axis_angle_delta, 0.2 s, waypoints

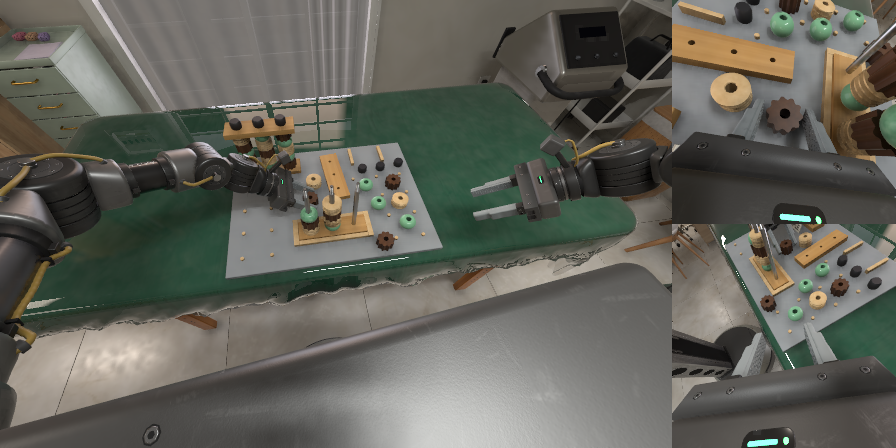R 357 -391 174, 33 69 -65, 90 -43 0, 54. L 567 -52 33, -4 -77 -64, -100 6 0, 54. Camera 118 -17 596, 52 -13 -84, -24 -97 0

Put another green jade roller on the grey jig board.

left position: 0.0 0.2 1.0
